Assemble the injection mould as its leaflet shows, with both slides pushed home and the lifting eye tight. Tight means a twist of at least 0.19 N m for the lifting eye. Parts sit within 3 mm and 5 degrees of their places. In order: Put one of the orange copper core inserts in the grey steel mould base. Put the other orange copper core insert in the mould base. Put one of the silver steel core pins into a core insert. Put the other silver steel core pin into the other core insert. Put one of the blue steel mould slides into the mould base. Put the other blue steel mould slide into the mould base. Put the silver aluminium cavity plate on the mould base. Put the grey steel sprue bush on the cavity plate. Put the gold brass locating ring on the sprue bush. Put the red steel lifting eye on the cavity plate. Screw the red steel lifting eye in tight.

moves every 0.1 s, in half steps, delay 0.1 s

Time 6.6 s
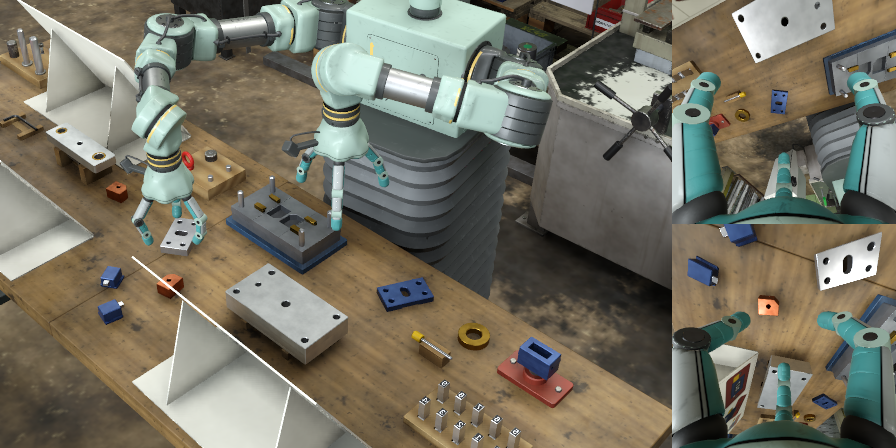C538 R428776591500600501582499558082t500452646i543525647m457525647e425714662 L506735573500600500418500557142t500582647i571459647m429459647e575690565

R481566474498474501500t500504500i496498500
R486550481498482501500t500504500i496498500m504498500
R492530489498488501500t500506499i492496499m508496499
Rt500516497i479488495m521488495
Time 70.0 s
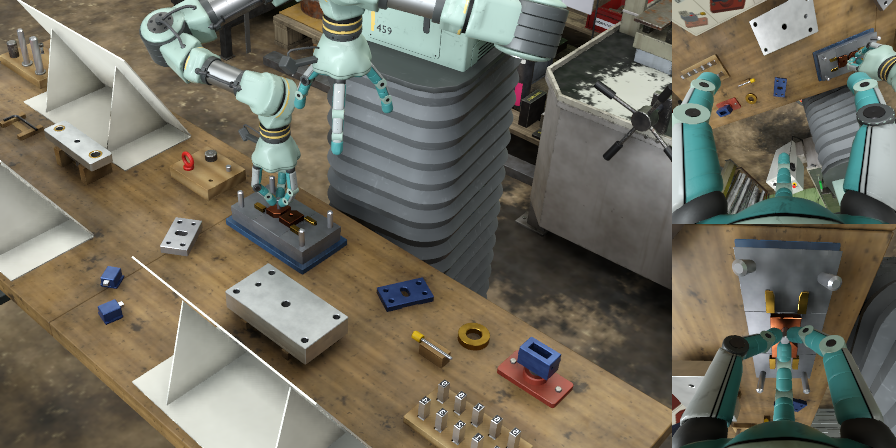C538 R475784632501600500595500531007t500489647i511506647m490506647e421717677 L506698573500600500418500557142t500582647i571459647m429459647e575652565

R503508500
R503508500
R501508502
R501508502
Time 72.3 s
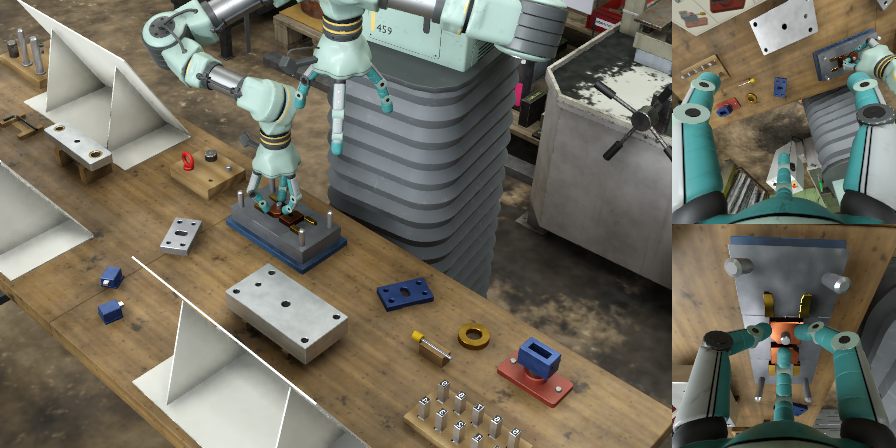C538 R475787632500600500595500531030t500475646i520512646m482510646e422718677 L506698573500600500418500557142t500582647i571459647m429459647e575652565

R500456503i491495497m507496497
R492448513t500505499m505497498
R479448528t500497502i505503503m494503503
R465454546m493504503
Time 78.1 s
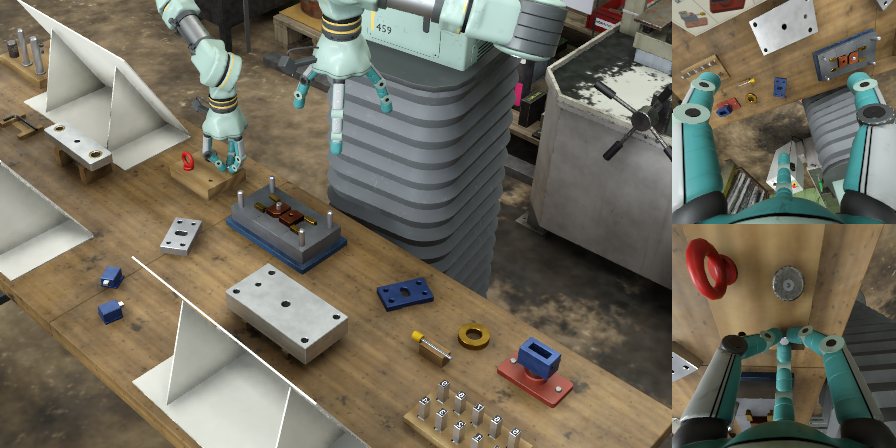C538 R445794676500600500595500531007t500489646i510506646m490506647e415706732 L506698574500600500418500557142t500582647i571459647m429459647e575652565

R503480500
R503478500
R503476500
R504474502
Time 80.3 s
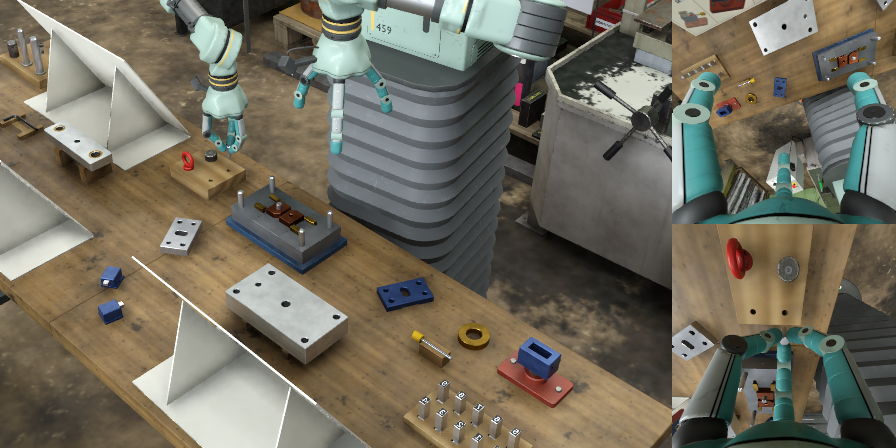C538 R447778673500600500595500531007t500489646i510506646m490506647e413701731 L506698574500600500418500557142t500582647i571459647m429459647e575652565

R543462445
R550472437e489508396
R551482434
R552488433
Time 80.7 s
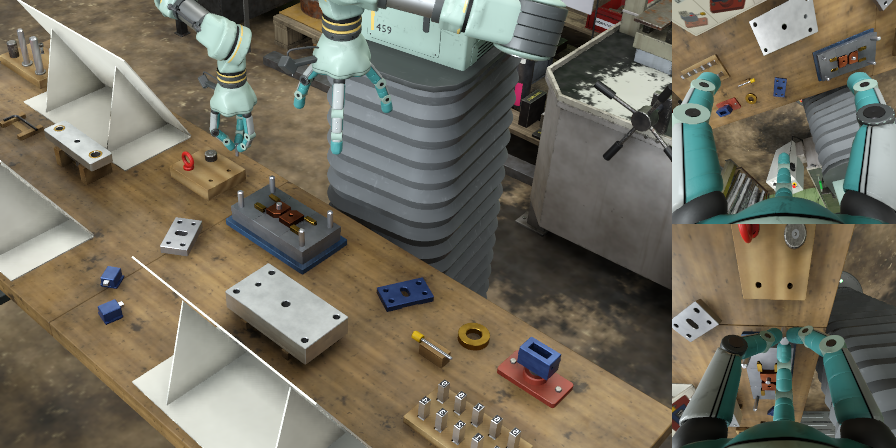C538 R454773664500600500595500531007t500489646i510506646m490506647e411702716 L506698574500600500418500557142t500582647i571459647m429459647e575652565

R551488431
R551490431i491496496m509494495
R551492431
R551494431
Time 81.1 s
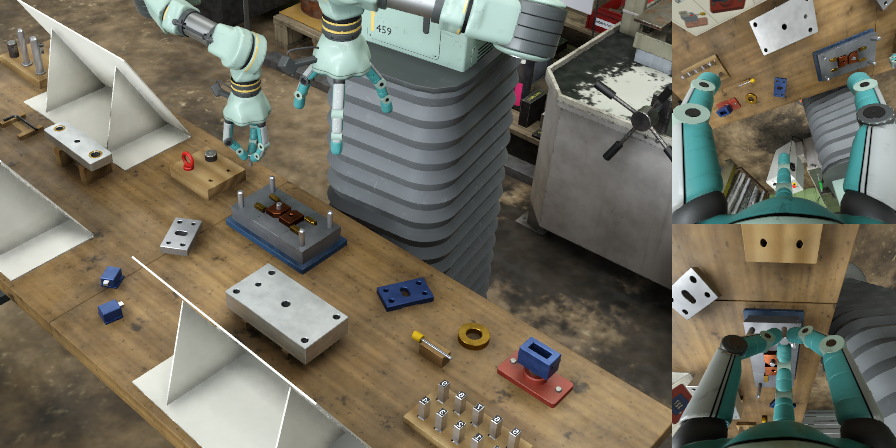C538 R462772652500600500595500531007t500489646i510506646m490506647e412705698 L506698574500600500418500557142t500582647i571459647m429459647e575652565

R553492430
R553492430
R554494432
R555496433
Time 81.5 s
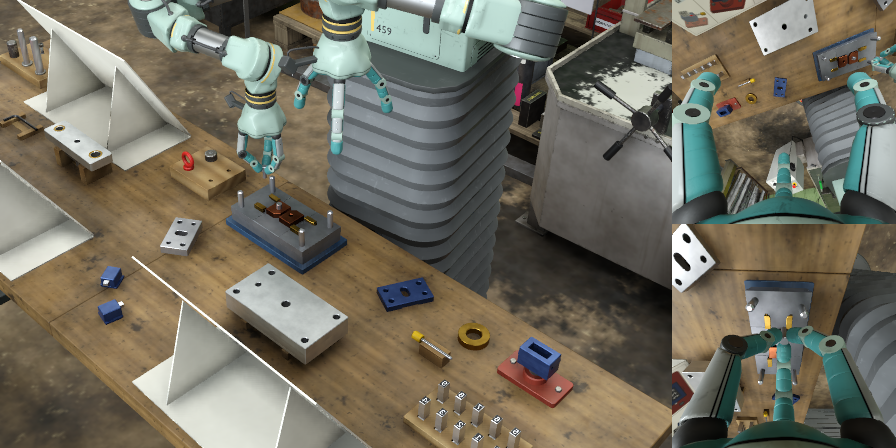C538 R470771640500600500595500531007t500489646i510506647m490506647e417707682 L506698573500600500418500557142t500582647i571459647m429459647e575652565

R554504439
R552516443
R544532455
R530544470
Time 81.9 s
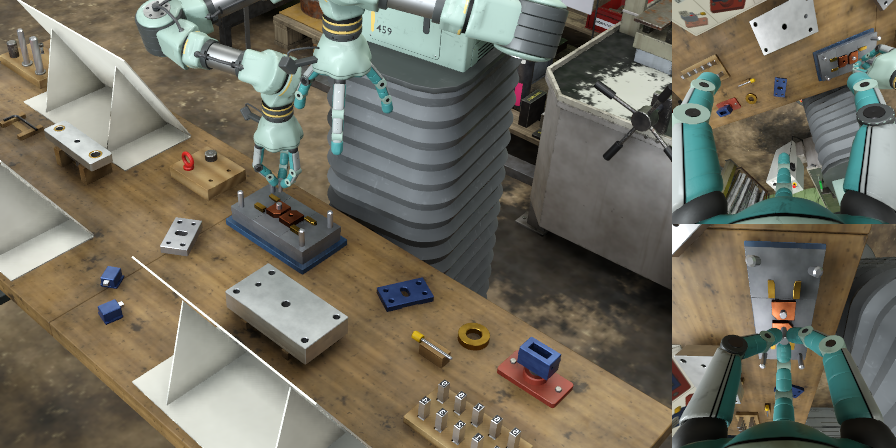C538 R479772629500600500595500531007t500489646i510506647m490506647e423710669 L506698573500600500418500557142t500582647i571459647m429459647e575652565

R516544485
R508538494
R502524499
R501512502
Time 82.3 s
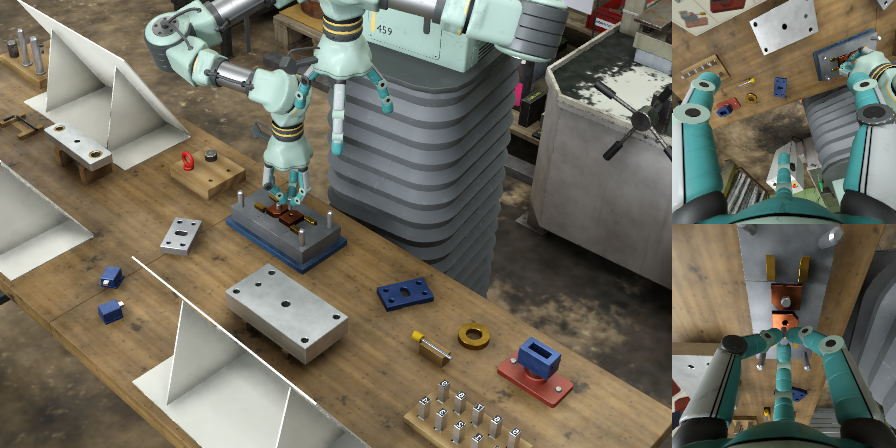C538 R481780626500600501595500531007t500489646i510506647m490506647e425715667 L506698573500600500418500557142t500582647i571459647m429459647e575652565

hold
Rt500505498i491496495m510495495
hold
hold
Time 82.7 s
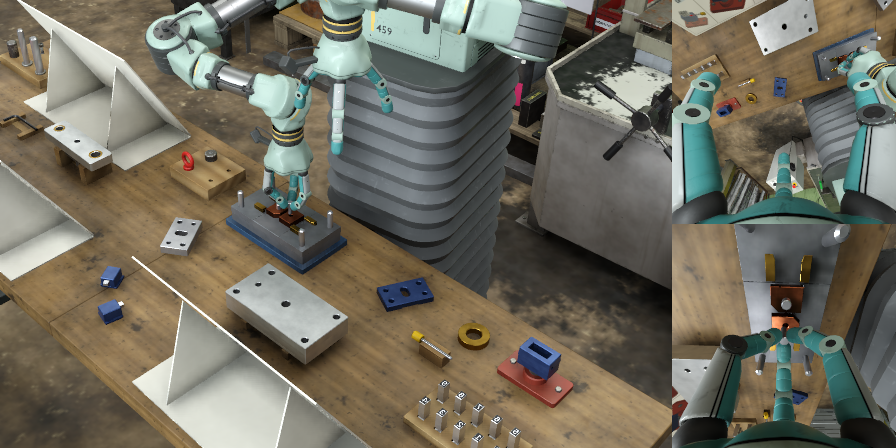C538 R481781626500600500595500531007t500489647i510506647m490506647e425716667 L506698573500600500418500557142t500582647i571459647m429459647e575652565

hold
hold
R500498503
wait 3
R502498506
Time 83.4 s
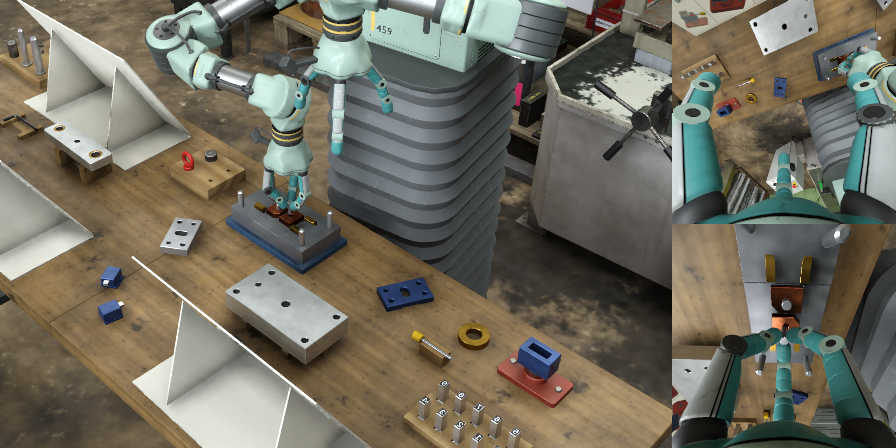C538 R481781626500600500595500531007t500488647i510506646m490506647e425716667 L506698573500600500418500557142t500582647i571459647m429459647e575652565

R502500506
R502502506
R501504504
R501504504
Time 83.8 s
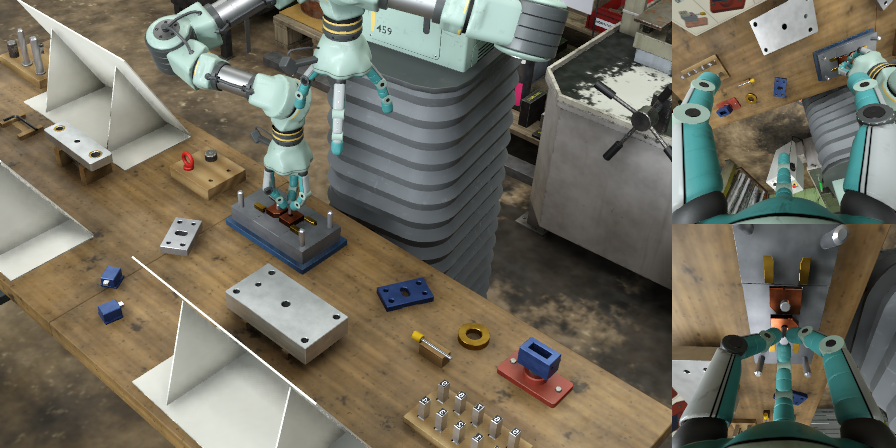C538 R481781627500600500595500531007t500488647i510506646m490506647e425716668 L506698573500600500418500557142t500582647i571459647m429459647e575652565

R502504503
R502504503
R502504503
R501504502
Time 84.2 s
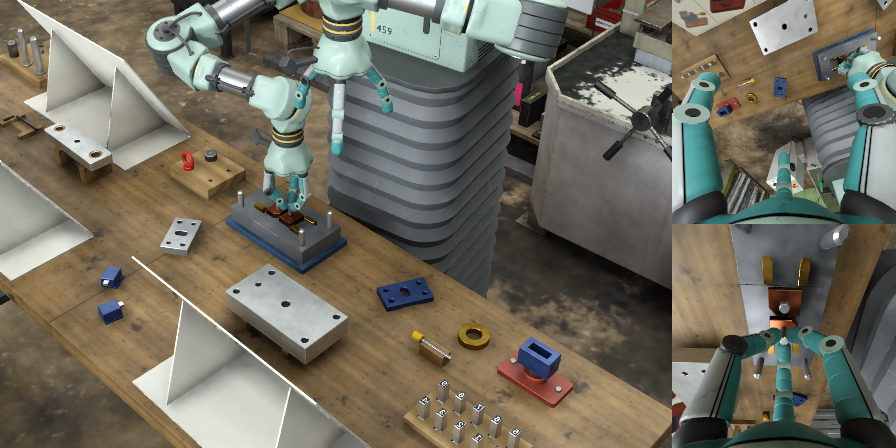C538 R481782627500600500595500531007t500488647i510506646m490506647e425717668 L506698573500600500418500557142t500582647i571459647m429459647e575652565

hold
hold
hold
R501500502
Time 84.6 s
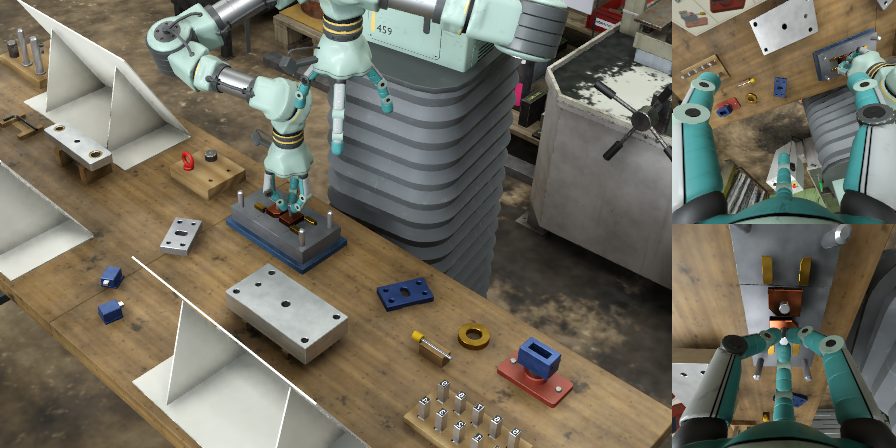C538 R481783627500600500595500531007t500488647i510506646m490506647e425717668 L506698573500600500418500557142t500582647i571459647m429459647e575652565

R501502502
R501504502
R501504502
R501504502
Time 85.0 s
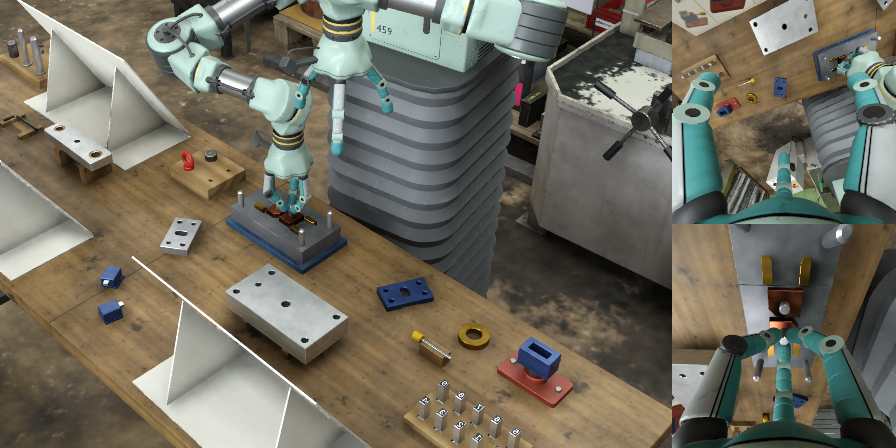C538 R481784627500600500595500531007t500488647i510506646m490506647e426717668 L506698573500600500418500557142t500582647i571459647m429459647e575652565

R501504502
R501506502
R501508502
R501508502
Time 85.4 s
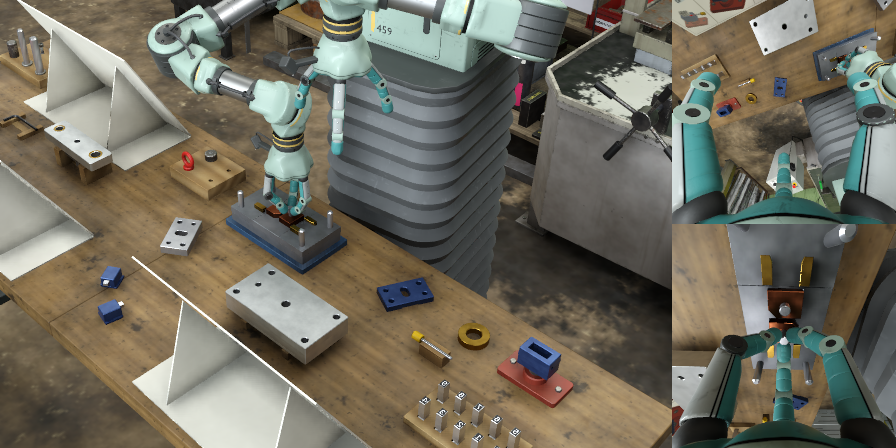C538 R481785627500600500595500531007t500488647i510506646m490506647e426718668 L506698573500600500418500557142t500582647i571459647m429459647e575652565

R501510502
R500508503
R500508503
R500506503
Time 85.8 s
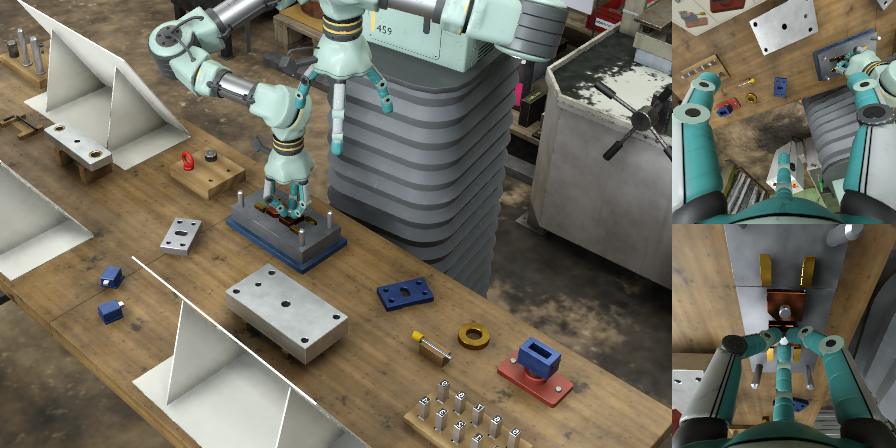C538 R481787627500600500595500531007t500489647i510506646m490506647e426719669 L506698573500600500418500557142t500582647i571459647m429459647e575652565

hold
hold
hold
R502502503t500504498i494496497m507496496
R502498503t500501500i498499499m502499499
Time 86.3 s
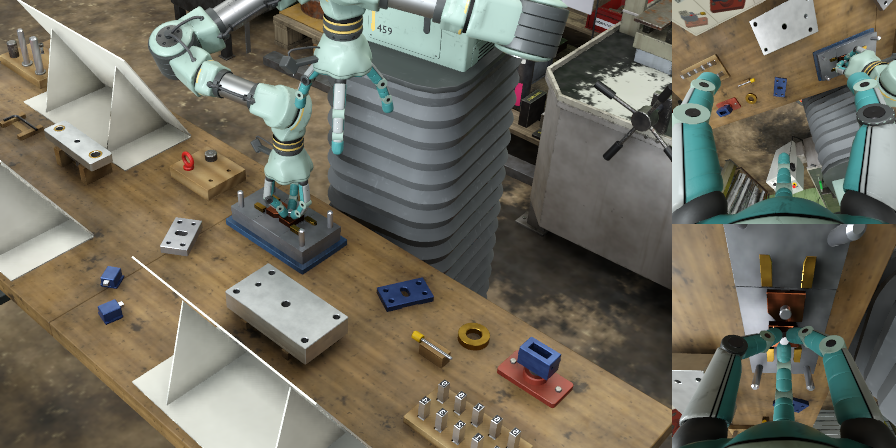C538 R481787627500600500595500531007t500489647i510506646m490506647e426719669 L506698573500600500418500557142t500582647i571459647m429459647e575652565

Rt500499500i501500500m499500500
R501496502t500498500i502501500m498501500
Rt500496500i503502500m497502500
Rt500495500i503502500m496502500
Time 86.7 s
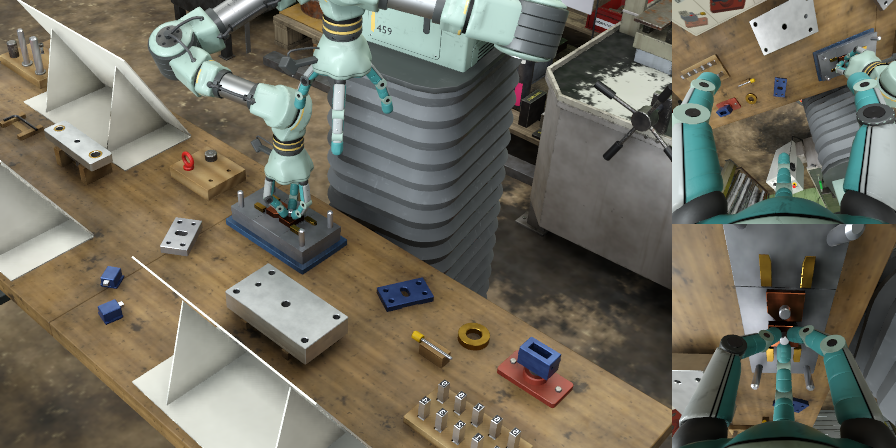C538 R481787627500600500595500531011t500487647i512507647m488507647e426719668 L506698573500600500418500557142t500582647i571459647m429459647e575652565

Rt500493500i506504500m494504500
Ri505503500m495503500
Rm497502500
hold
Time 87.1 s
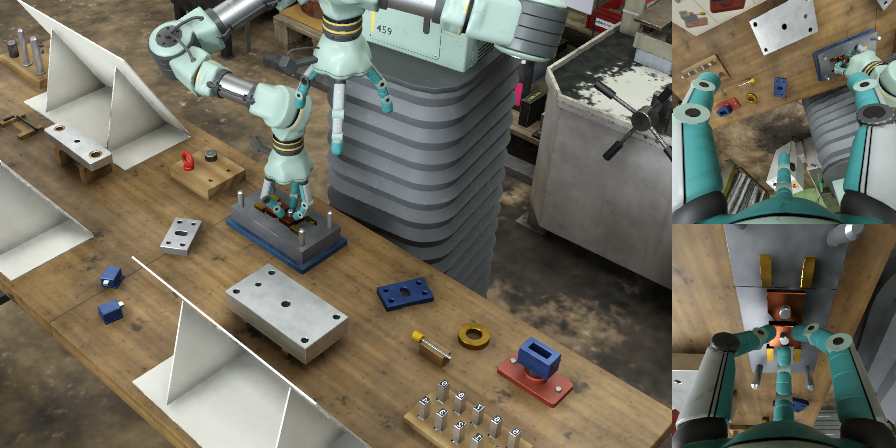C538 R481786627500600500595500531024t500480647i517510647m482510647e426719668 L506698573500600500418500557142t500582647i571459647m429459647e575652565

hold
R500484503500498500500
R500470503500496500500t500497500i502501500m498501500
R497446500500492500500
R493428498500486500500t500496500i503502500m497502500
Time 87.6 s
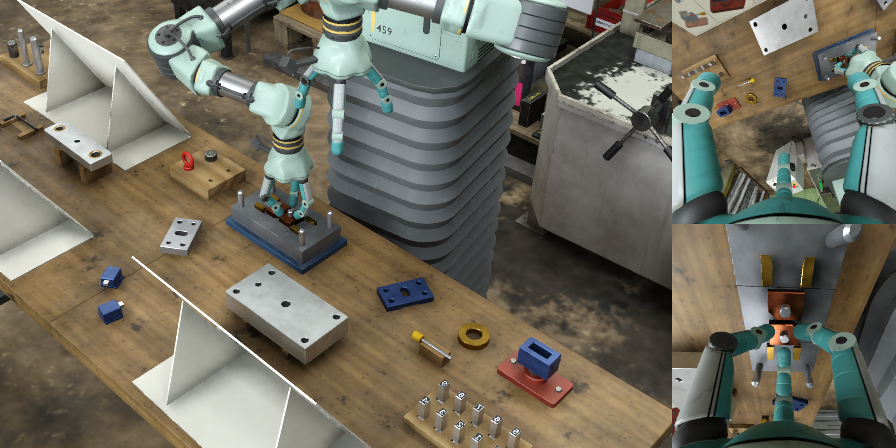C538 R481784627500600500595500532028t500478647i519511647m481511647e425717668 L506698573500600500418500557142t500582647i571459647m429459647e575652565

R481414492500476500500
R468408487500466500500m498501500
R453414480500458500500
R443424478500454500500t500497500i503501500m497501500
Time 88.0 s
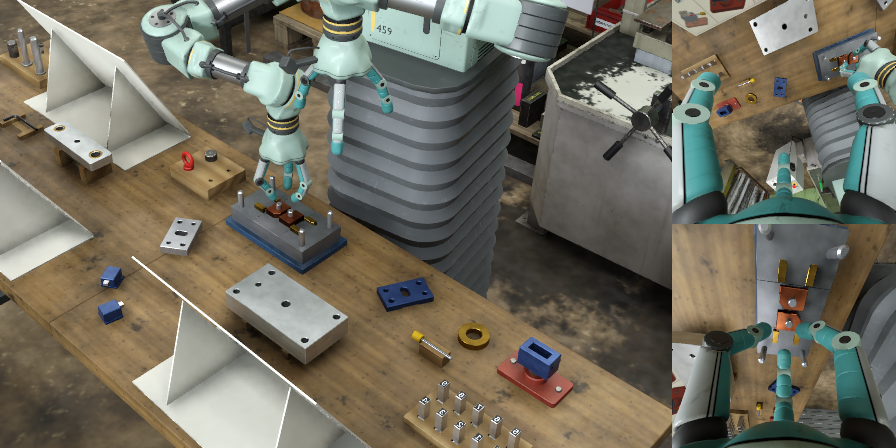C538 R478770625500600500589500545034t500475647i521513647m479512647e422705668 L506698573500600500418500557142t500582647i571459647m429459647e575652565

R438436477500454500500
R435444477500454500500t500498500i502501500m498501500
R433452478501454502500
R433458478500454500500t500498500i502501500m498501500
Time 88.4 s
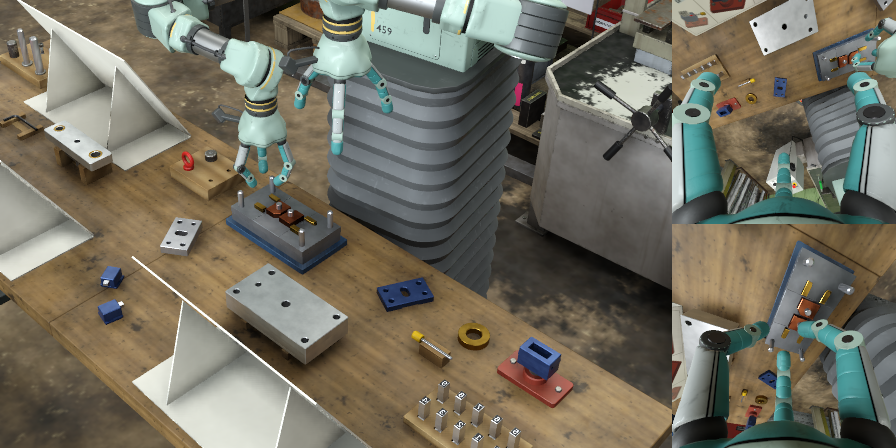C538 R467760621500600500574500567039t500472647i524513647m476513647e418694672 L506698573500600500418500557142t500582647i571459647m429459647e575652565

R430462477500454500500
R430464477500454500500t500499500i501501500m499501500
R428466477500454500500
R428470477498454501500
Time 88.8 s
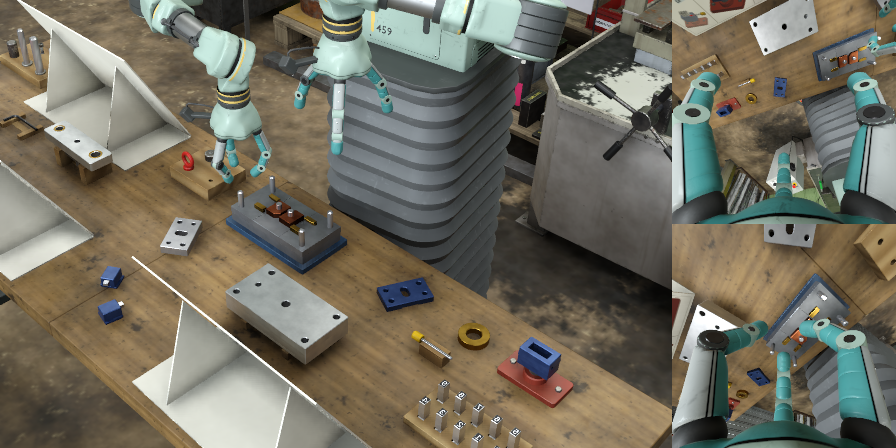C538 R455754617500600500554500584042t500471647i525514647m475514647e417687676 L506698573500600500418500557142t500582647i571459647m429459647e575652565

R429472476498454501500
R431476475498454501500t500498500i502501500m498501500
R432478473501454502500
R435480474501454502500
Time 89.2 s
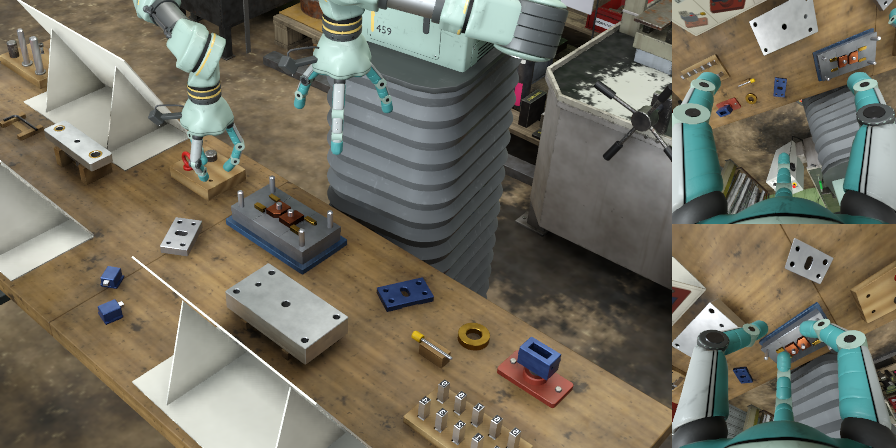C538 R443750613500600500530500596044t500470647i526515647m474515647e416682678 L506698574500600500418500557142t500582647i571459647m429459647e575652565

R437480473501454502500
R436482475500454500500
R435482474498454501500
R435484474498454501500
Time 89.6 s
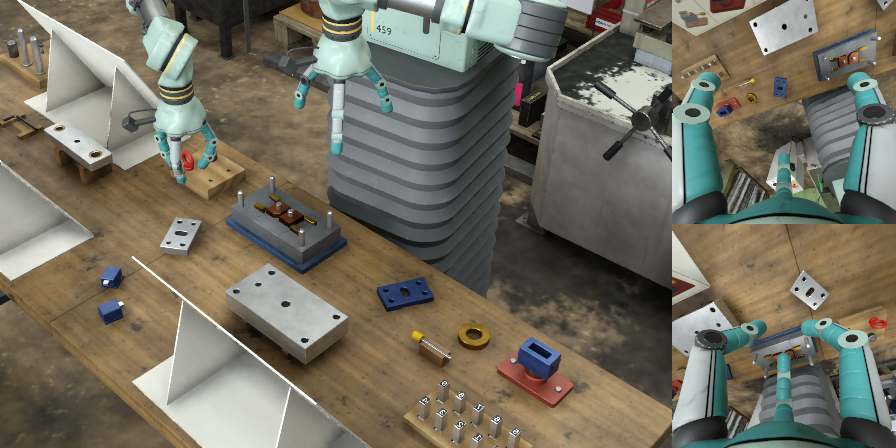C538 R432747608500600501504499600046t500469647i527516647m473515647e417679676 L506698573500600500418500557142t500582647i571459647m429459647e575652565

R436482471498454501500
R435484474500454500500
R435486474500454500500
R435486474500454500500t500498500i502501500m498501500
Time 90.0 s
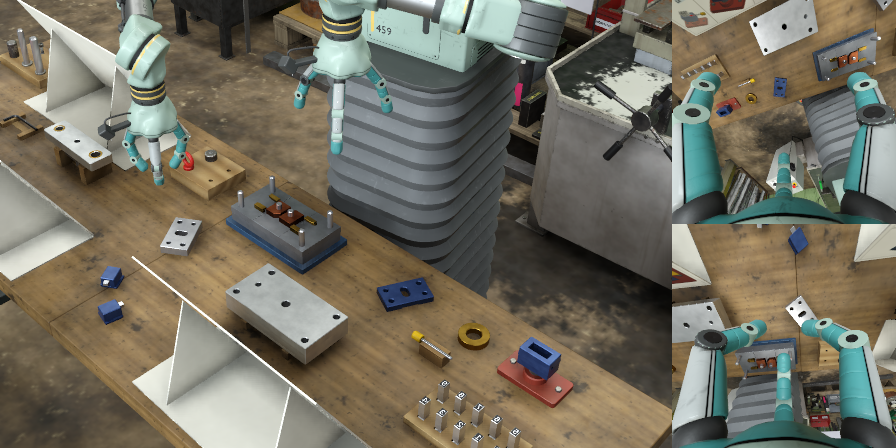C538 R420745603500600500477500597046t500469647i527516647m473515647e418677673 L506698574500600500418500557142t500582647i571459647m429459647e575652565

R437486473498454501500
R437486473498454501500m499501500
R437488473498454501500
R436490475500454503500
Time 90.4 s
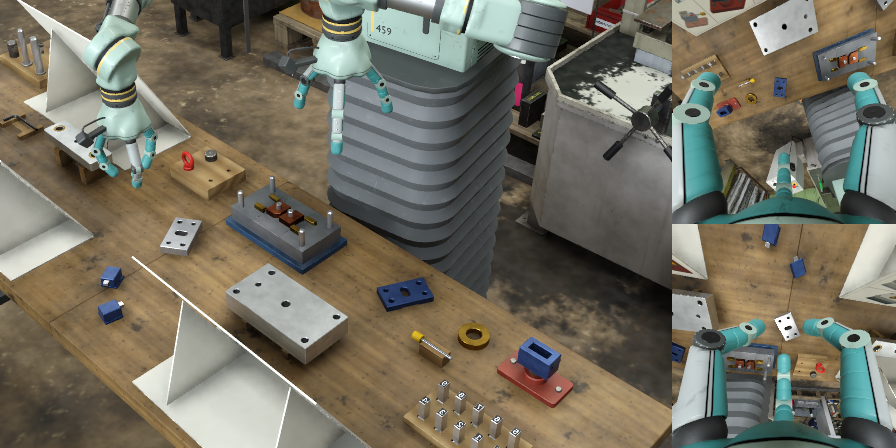C538 R409743598500600500452500588050t500467647i529517647m471516647e421676667 L506698573500600500418500557142t500582647i571459647m429459647e575652565

R440492477500458503500
R447494480501462502500
R460496483500472500500
R473496488500478500500
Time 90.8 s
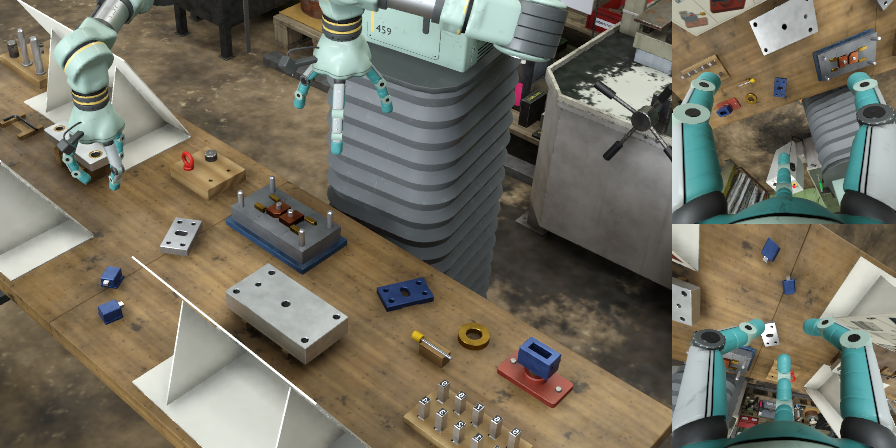C538 R399742594500600500433500574050t500467647i529517647m472517647e426678659 L506698573500600500418500557142t500582647i571459647m429459647e575652565

R485498494
hold
hold
hold
